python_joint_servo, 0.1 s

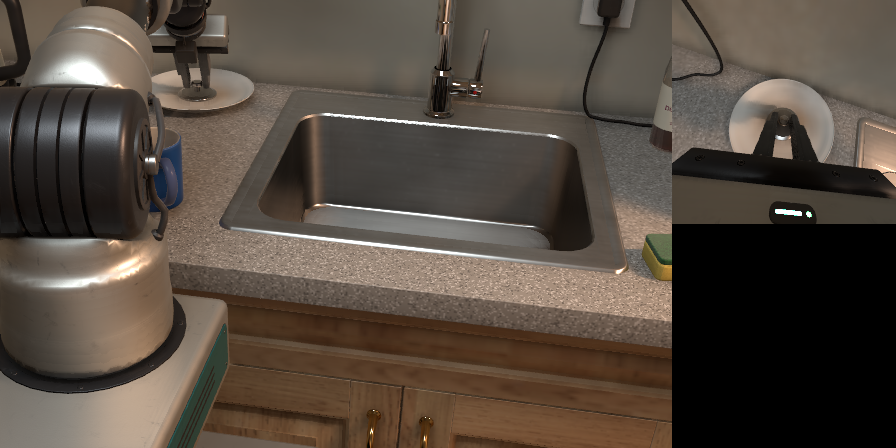R joints -11 75 2 38 -3 28 1, 864 176 208, 61 12 -79, 20 -98 0, 22. Torso joints 280. Camera -523 -283 766, 85 12 -50, 16 -99 3
arm.servo_j([-0.197, 1.312, 0.027, 0.668, -0.047, 0.494, 0.025])
arm.gripper.move(0.022)
torso.move(0.280)

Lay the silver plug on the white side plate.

arm.servo_j([-0.194, 1.291, 0.032, 0.697, -0.045, 0.494, 0.022])
arm.gripper.move(0.062)
